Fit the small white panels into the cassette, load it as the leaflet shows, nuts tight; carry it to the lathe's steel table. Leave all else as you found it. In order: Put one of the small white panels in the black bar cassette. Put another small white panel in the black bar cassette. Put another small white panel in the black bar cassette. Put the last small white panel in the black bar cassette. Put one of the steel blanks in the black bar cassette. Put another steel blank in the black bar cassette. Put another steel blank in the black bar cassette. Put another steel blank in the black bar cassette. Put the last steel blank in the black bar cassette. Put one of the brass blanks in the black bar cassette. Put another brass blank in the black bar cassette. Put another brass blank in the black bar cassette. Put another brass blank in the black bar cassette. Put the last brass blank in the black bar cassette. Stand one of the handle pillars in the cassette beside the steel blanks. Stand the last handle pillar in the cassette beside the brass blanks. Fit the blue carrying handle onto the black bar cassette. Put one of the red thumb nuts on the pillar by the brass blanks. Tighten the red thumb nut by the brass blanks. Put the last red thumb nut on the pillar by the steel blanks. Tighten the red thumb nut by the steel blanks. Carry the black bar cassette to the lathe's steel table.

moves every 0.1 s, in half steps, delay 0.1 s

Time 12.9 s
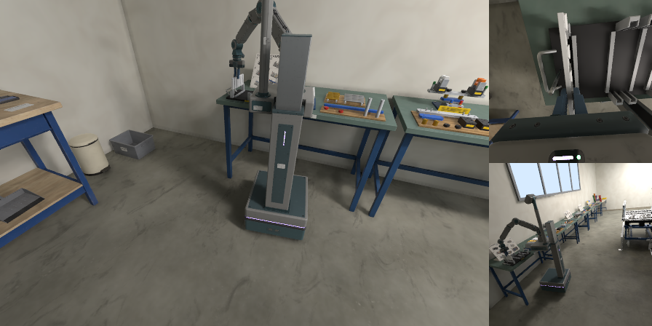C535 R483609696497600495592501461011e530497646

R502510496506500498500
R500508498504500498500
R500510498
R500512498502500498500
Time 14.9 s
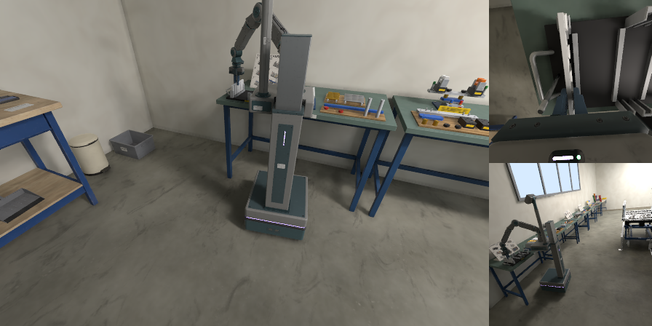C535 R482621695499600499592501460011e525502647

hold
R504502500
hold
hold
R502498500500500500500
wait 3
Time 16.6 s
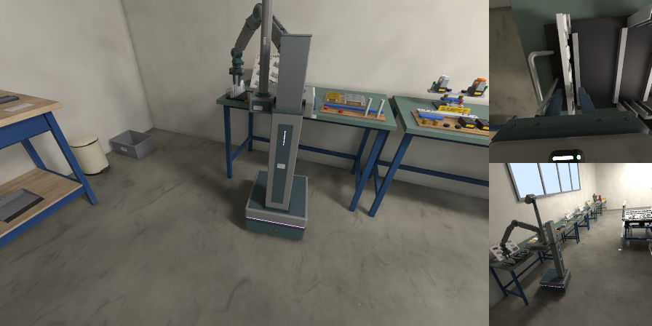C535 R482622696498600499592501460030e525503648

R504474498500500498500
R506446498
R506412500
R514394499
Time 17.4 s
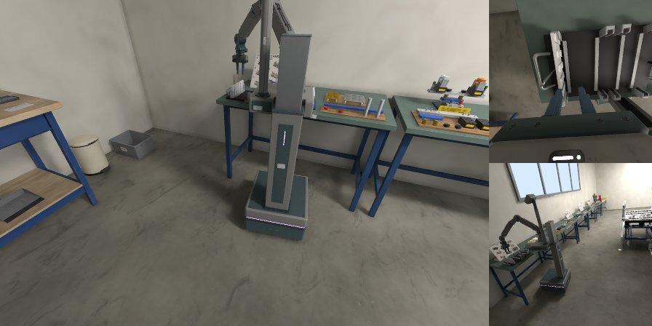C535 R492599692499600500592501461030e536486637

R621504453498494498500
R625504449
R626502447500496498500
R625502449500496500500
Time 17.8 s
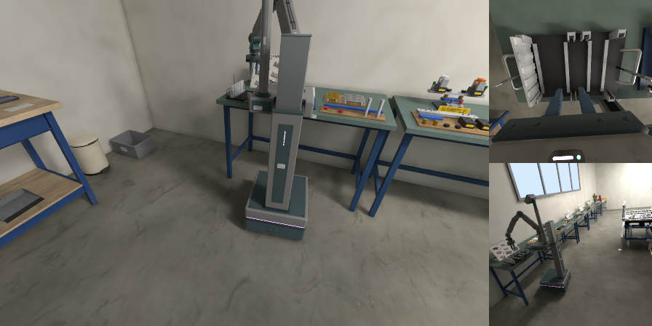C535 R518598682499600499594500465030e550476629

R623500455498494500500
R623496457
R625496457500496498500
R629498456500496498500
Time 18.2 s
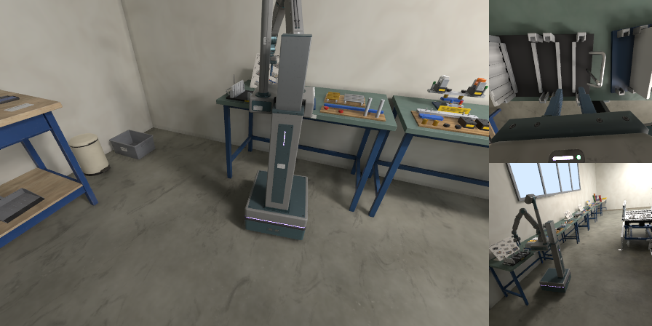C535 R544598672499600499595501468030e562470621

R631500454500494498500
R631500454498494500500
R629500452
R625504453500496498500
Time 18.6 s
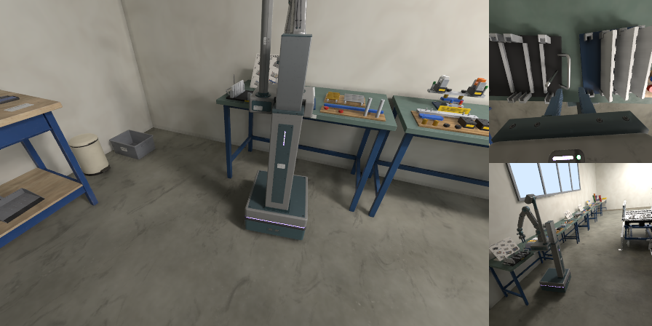C535 R572598662499600499596501472030e571467613

R605516462500496498500
R582532474500496498500
R551548486
R525558492
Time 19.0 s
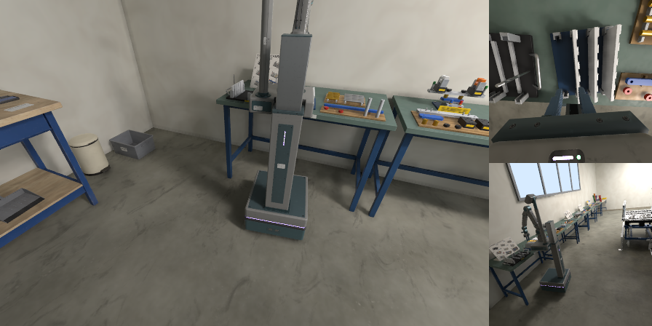C535 R594601654499600499597501474030e579467612

R510558495
R504550498
R500530498
hold
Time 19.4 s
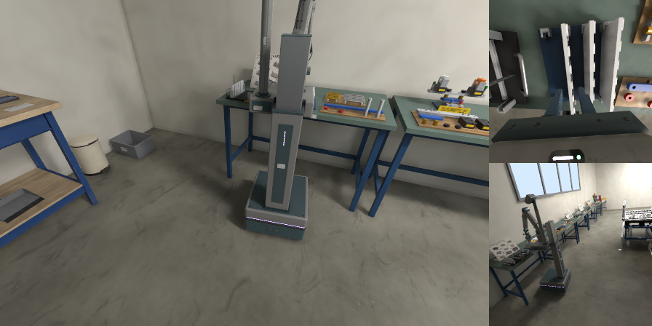C535 R598613652500600499597500474030e585472623

R500500500
hold
hold
hold
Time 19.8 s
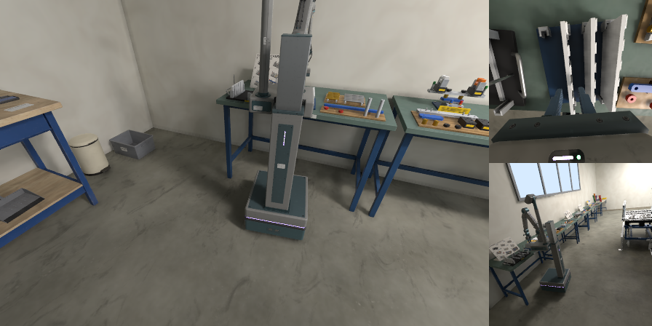C535 R597614652500600499597500474030e585473624

hold
R500512500
R500526502
R500532502
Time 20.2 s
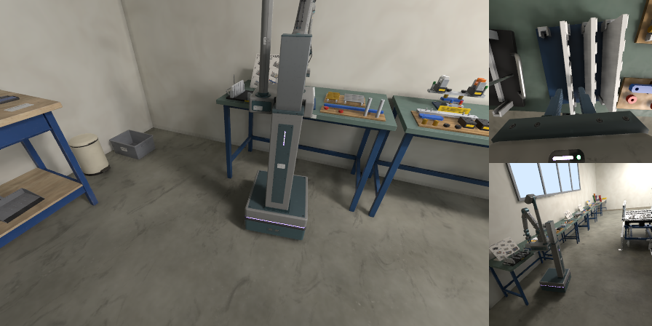C535 R597616652500600499597500474030e586473625

R500530504
R500530500
R500528500
R502516500
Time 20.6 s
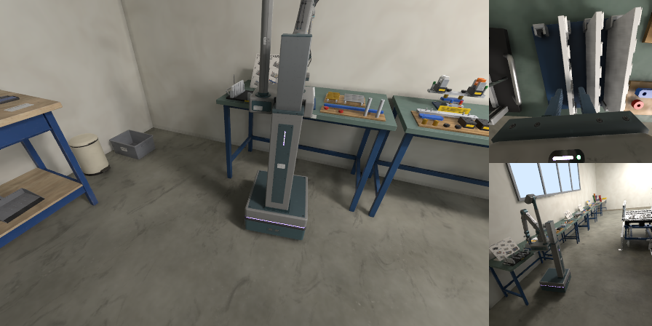C535 R597622653500600499597500474030e588478632

hold
hold
hold
R500500500500500500470
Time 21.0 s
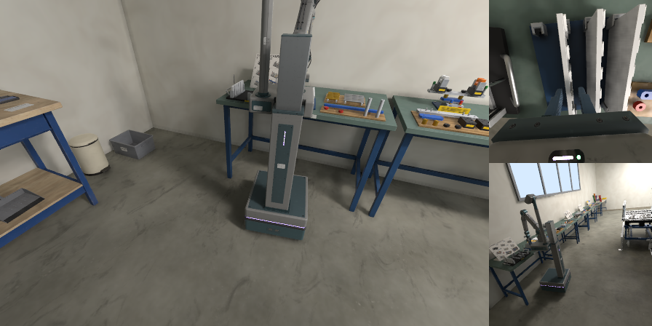C535 R598623653500600499597500474030e590479634

hold
hold
hold
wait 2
R500476500
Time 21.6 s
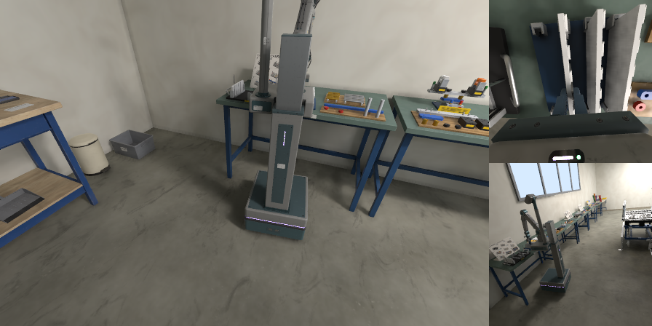C535 R598623653500600499597500474011e590479634

R500448500
R498420500
R498404502
R498394504
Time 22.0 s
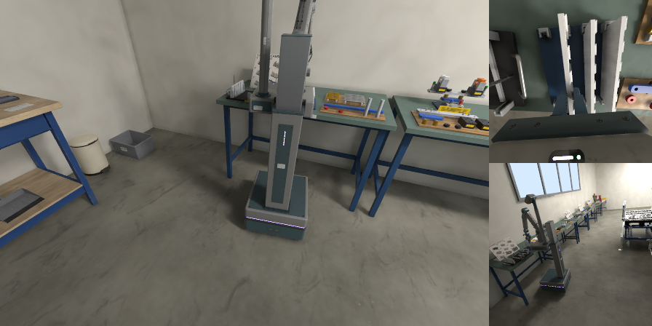C535 R597611653500600499597500474011e585473625

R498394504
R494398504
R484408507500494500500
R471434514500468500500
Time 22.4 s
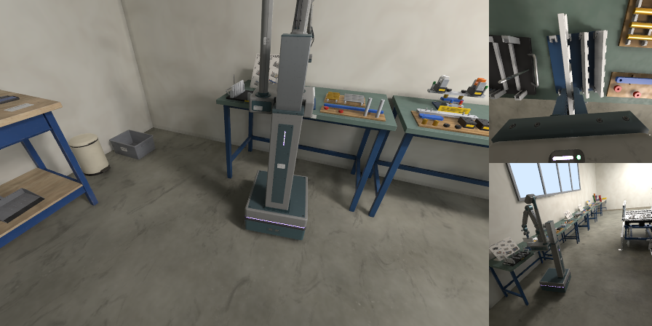C535 R597589654500600499597500475011e577464603

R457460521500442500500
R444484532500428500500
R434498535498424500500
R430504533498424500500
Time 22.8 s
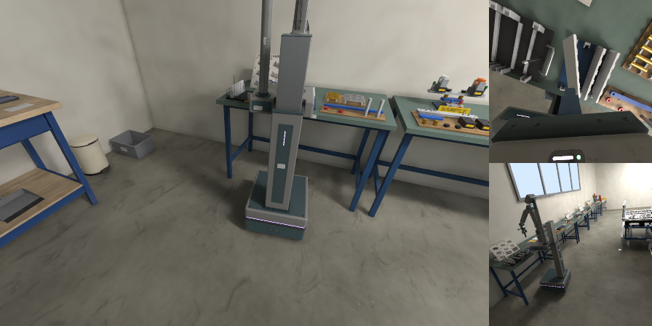C535 R587582659501600499599500517000e573463597

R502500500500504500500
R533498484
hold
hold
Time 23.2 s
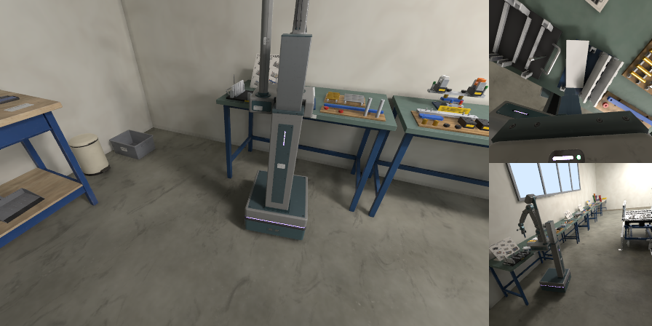C535 R586582659501600499597500522000e573463598

hold
R500500500500500500540
R502500500500500500540
R500500500500500500540
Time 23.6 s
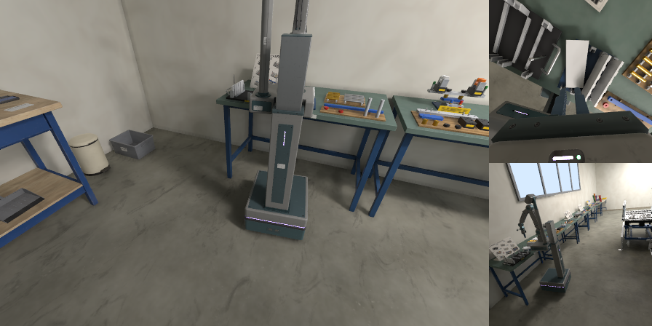C535 R586582659501600499598500522030e573463598

R500500500500500500540
R500500500500500500540
R500500500500500500528
hold
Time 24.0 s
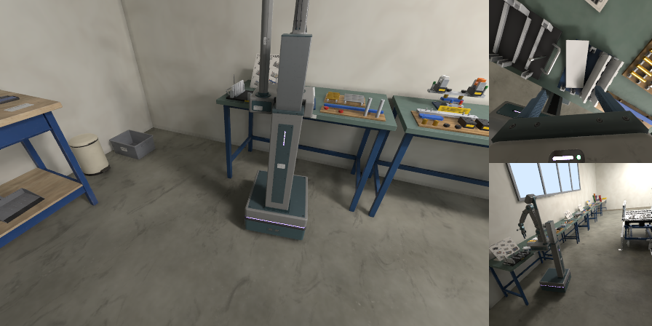C535 R586582660501600498598500522107e573463598

hold
hold
hold
R504520500502502500494
R508546501506504502500
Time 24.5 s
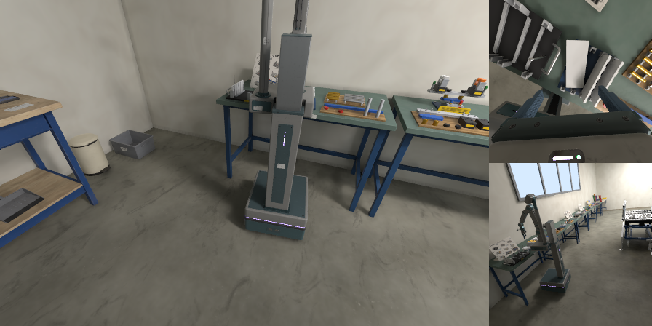C535 R586582660501600499598500522108e573463598

R514570505508506501500
R516586505510508501500
R516602505512508503500
R514610505512508503500
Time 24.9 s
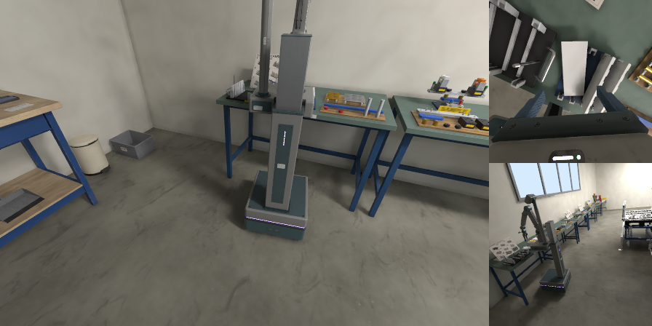C535 R589598660500600505598500517102e576465608

R516604505512508501500
R516588505510508501500
R512564501508506501500
R506546500506504502500
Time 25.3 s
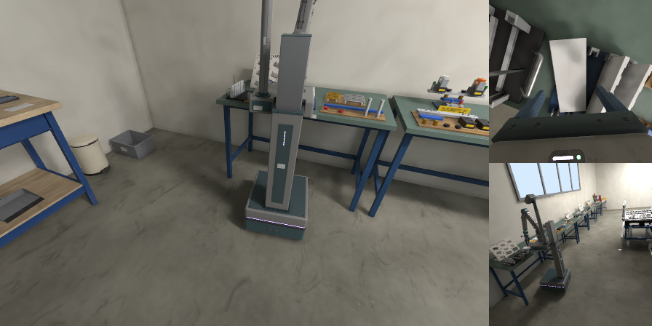C535 R592619661499599512599500512102e587475628

R502524500
R500508500502502500500
hold
hold
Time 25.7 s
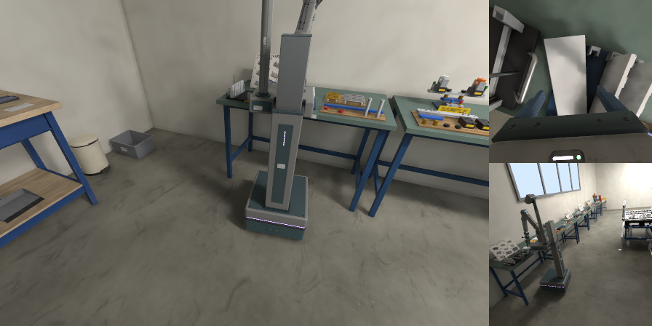C535 R592624661499599515599500510102e592479633

hold
R498510500
R496520502500500502500
R496528504
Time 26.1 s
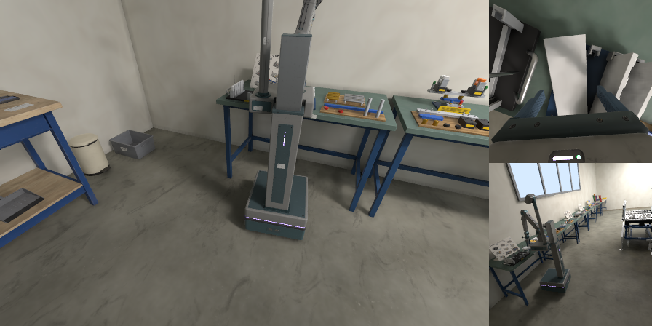C535 R592625661498599515599500510102e593480634

R498528504
R498528504
R498528504
R498528504
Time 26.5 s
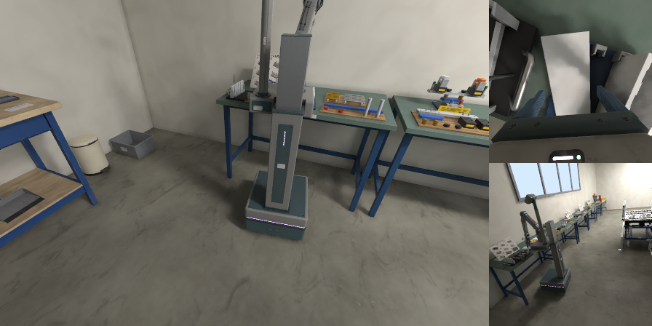C535 R591631662498599515599501510102e595485639

R498528504
R498518502
hold
hold
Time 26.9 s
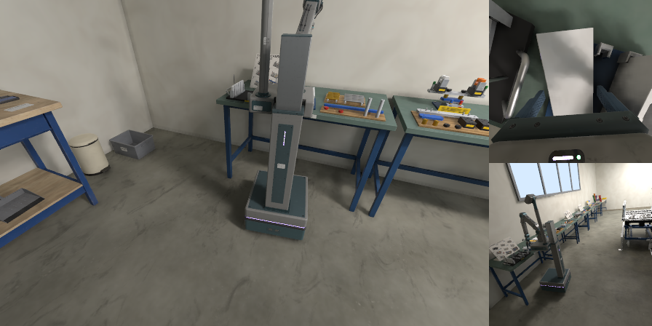C535 R591636663498599515599501510102e597490644

R500500500500500500460
R500500502500500500460
R500500500500500500460
R500498500500500500490
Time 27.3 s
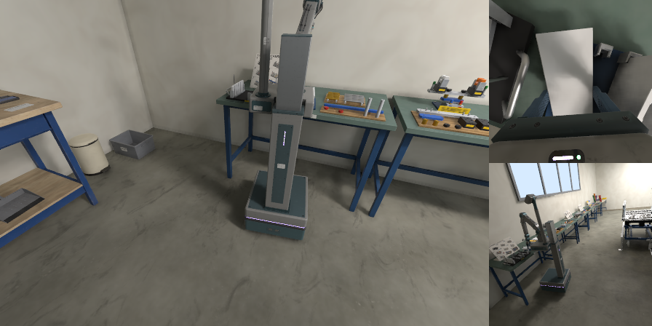C535 R591636663498599514599501510084e597490644

R500498500500500500490
R500500500500500500490
R500500500
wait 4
R500478500
R500454500
R502428500
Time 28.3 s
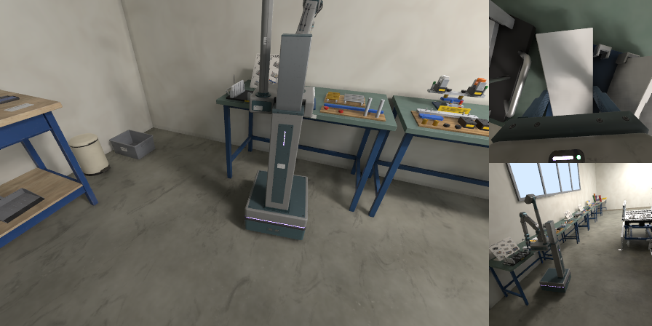C535 R591633663498599514599501510084e596488643

R504412500
R502396500
R496390498
R492400503
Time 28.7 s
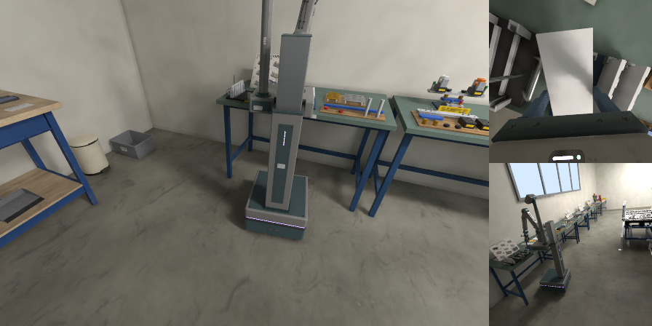C535 R591613663498599515600501510084e589475626

R494416506
R500436504
R502452500
R502474500
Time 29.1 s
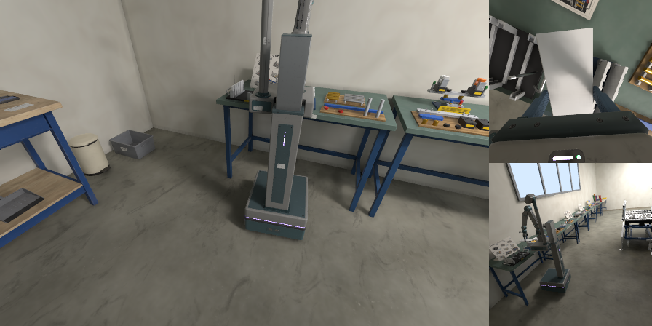C535 R591597664498599514599501510084e580466609

hold
hold
hold
hold
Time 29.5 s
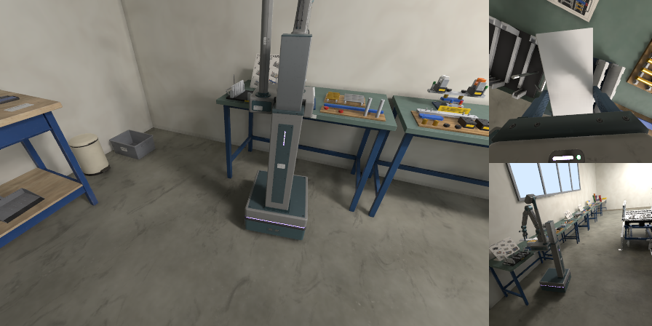C535 R591595664498599514599501510084e579465606

B497500495
B492500485
B486500473
B480501462
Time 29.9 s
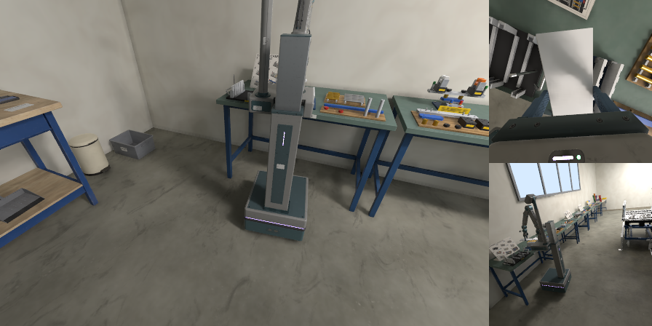C535 R593595661498599514600501507084e579465604

R502498498 B475501452
B470502444
B466502437
R500498498 B462502431
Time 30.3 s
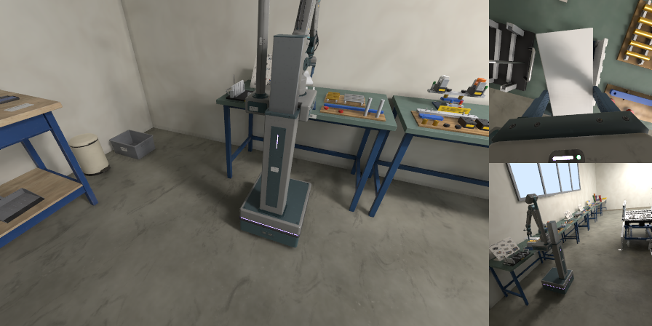C535 R603595645500599515600501493084e581465593

B459503426
B457503421
B456503418
B456503419
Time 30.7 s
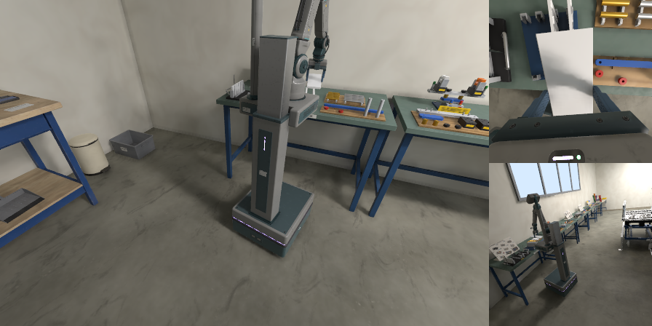C535 R613595619503599514596501471084e580465573

B456504418
B458504420
B460503426
B462503433
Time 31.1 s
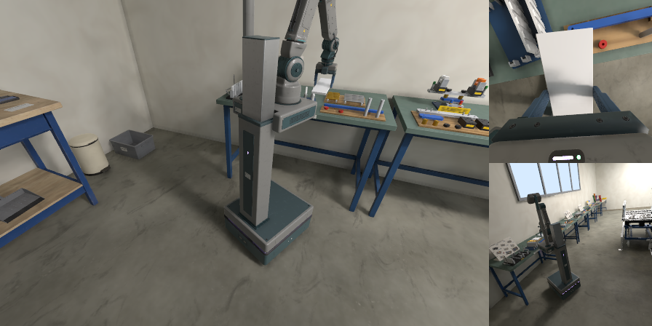C535 R618595588507599513586501449084e574465552

B465502438
B470502444
B475502454
B480501463
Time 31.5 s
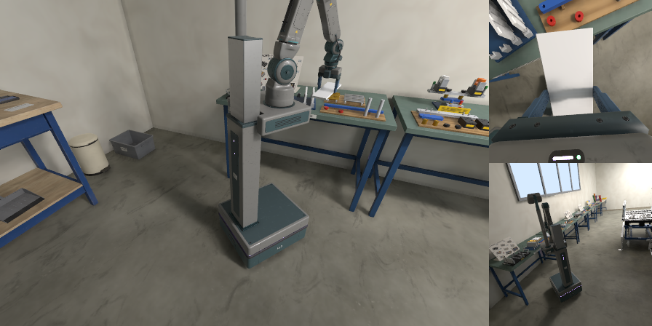C535 R616595566509599512575501434084e566465536

B485501475
R500498502 B491501485
R500500504
hold
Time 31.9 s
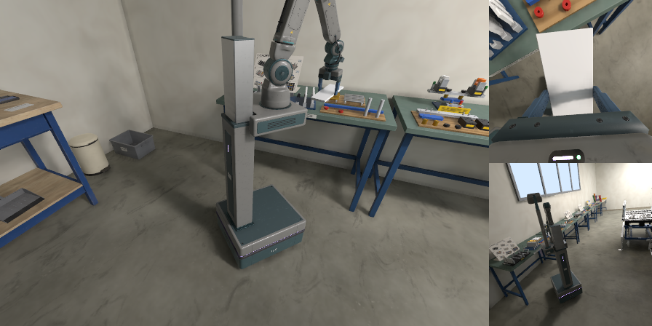C535 R613595557510599511571501429084e561465530

hold
hold
R498472500 B500500500
R495448508498502500500
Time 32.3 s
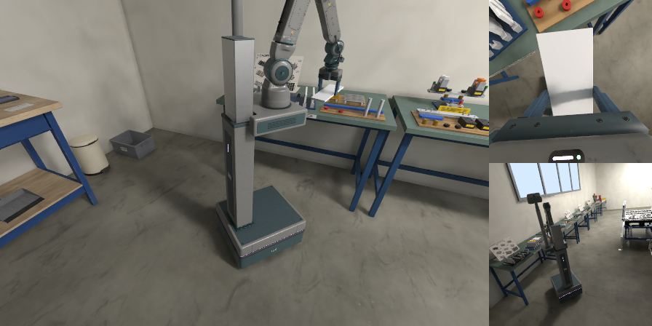C535 R614595558510599511571501430084e561465530

R471454540492512501500
R443478574486524501500
R427496598482530499500
R419502600482532499500
